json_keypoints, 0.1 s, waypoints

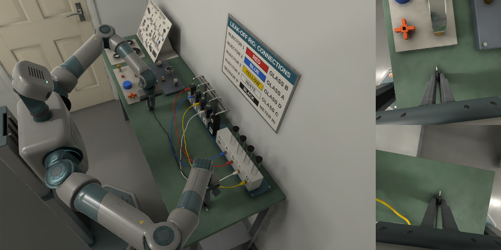R 542 -413 14, 0 -14 -99, -100 -3 0, 16. L 524 251 14, 0 14 -99, 100 2 0, 12. Base. Camera 276 -831 1129, 27 59 -76, 91 -42 -1
{"right": {"points": [541.3, -396.2, 132.5, 559.7, -412.1, 13.6, 523.4, -413.1, 13.6]}, "left": {"points": [524.6, 234.1, 132.4, 540.3, 251.0, 13.6, 508.1, 250.3, 13.6]}, "base": [0.0, 0.0, 0.000]}

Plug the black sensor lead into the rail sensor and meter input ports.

{"right": {"points": [542.3, -393.3, 138.3, 552.3, -409.4, 19.4, 532.3, -410.0, 19.4]}, "left": {"points": [525.7, 230.5, 140.7, 535.3, 247.3, 21.8, 515.0, 246.8, 21.8]}, "base": [1.1, -0.1, 0.000]}
